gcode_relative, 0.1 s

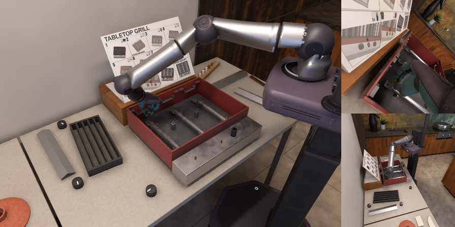R 590 179 96, 0 0 -100, -28 -96 0, 3, tips 15 38 123, 24 56 124, 6 56 125, -10 43 56, -22 42 51. Base. Camera 57 907 833, 39 -67 -64, -86 -51 1

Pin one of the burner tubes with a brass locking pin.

G91 G1 X-0.3 Y-1.4 Z-1.0 A0.0 B0.0 C0.0 S0.0
